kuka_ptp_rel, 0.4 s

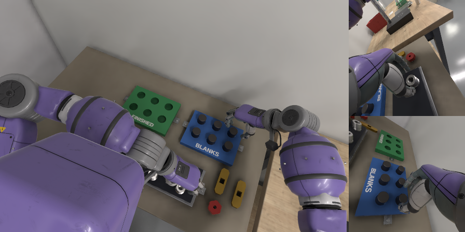R joints 137 40 -104 62 129 -65 -50, 643 -189 83, -1 0 -100, 42 91 0, 45, tips 15 17 124, 24 76 125, 6 77 125, -10 40 66. L joints 142 25 -99 117 97 -46 13, 394 -94 75, 0 0 -100, -16 99 0, 45, tips 15 -17 124, 23 -76 126, 6 -77 125, -10 -40 66. Torso joints 329. Camera 262 -84 709, 46 15 -87, 42 -91 7

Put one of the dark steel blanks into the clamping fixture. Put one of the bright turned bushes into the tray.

R: PTP_REL {A1 -3.04, A2 -1.04, A3 -1.44, A4 -0.76, A5 -0.02, A6 4.36, A7 -0.26}
R: GRIP(40.2)
R: SET_thumb({thumb_x -0.1, thumb_y 4.7, thumb_z 0.0})
R: SET_index({index_x 0.0, index_y -3.9, index_z 0.0})
R: SET_middle({middle_x 0.0, middle_y -3.5, middle_z 0.0})
L: PTP_REL {A1 -1.56, A2 -0.22, A3 -1.51, A4 0.56, A5 -2.95, A6 1.28, A7 1.24}
L: GRIP(39.7)
L: SET_thumb({thumb_x -0.1, thumb_y -4.3, thumb_z 0.0})
L: SET_index({index_x 0.0, index_y 3.9, index_z 0.5})
L: SET_middle({middle_x 0.0, middle_y 4.2, middle_z 0.1})
SET_torso({t1 1.5})
